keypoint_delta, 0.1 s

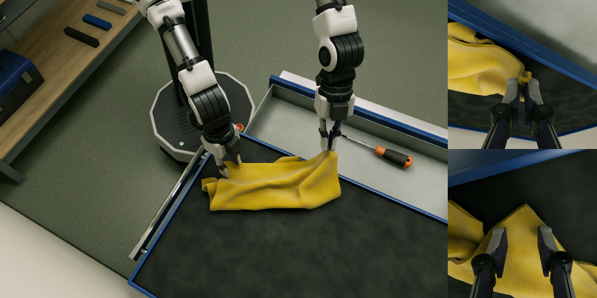R -25 776 380, 15 98 -14, 66 0 75, 32. L 205 711 398, 2 91 -42, 100 0 5, 4. Camera 1766, -5 88 48, 100 5 0

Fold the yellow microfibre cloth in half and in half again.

R500506500 L500500500496500500505500501
